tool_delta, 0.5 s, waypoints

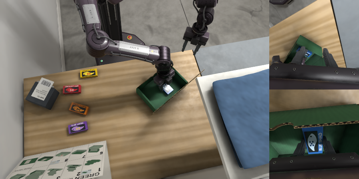R 180 1034 382, 18 96 -21, 76 0 65, 44. L 290 882 524, -11 96 -27, 94 1 -33, 51. Base. Camera 1054, 1 94 33, 100 -1 0

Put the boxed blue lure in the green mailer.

R500501500500500500523 L500500500 B500500500
